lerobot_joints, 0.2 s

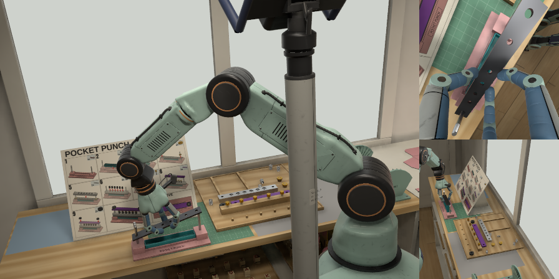R joints -46 46 83 -19 61 -109, 418 354 83, 6 -29 -96, -97 21 -12, 31, tips 0 -28 147, 19 12 145, -18 12 145. Torso joints 322. Base. Camera -601 646 787, 84 -38 -38, -44 -90 -7
{"j1.pos": -46.4, "j2.pos": 45.6, "j3.pos": 82.6, "j4.pos": -19.0, "j5.pos": 60.7, "j6.pos": -109.1, "grip.pos": 22, "thumb_x.pos": 0.0, "thumb_y.pos": -27.5, "thumb_z.pos": 146.7, "index_x.pos": 19.0, "index_y.pos": 11.6, "index_z.pos": 145.0, "middle_x.pos": -18.2, "middle_y.pos": 11.5, "middle_z.pos": 144.6, "t1.pos": 322.2, "forward.pos": 0.0, "left.pos": 0.0, "turn_left.pos": 0.0}

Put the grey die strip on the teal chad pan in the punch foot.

{"j1.pos": -46.6, "j2.pos": 45.7, "j3.pos": 82.6, "j4.pos": -18.5, "j5.pos": 61.1, "j6.pos": -107.3, "grip.pos": 12, "thumb_x.pos": 0.0, "thumb_y.pos": -16.2, "thumb_z.pos": 142.7, "index_x.pos": 16.4, "index_y.pos": 3.7, "index_z.pos": 142.9, "middle_x.pos": -16.2, "middle_y.pos": 4.1, "middle_z.pos": 142.7, "t1.pos": 322.2, "forward.pos": 0.1, "left.pos": -0.2, "turn_left.pos": 0.0}
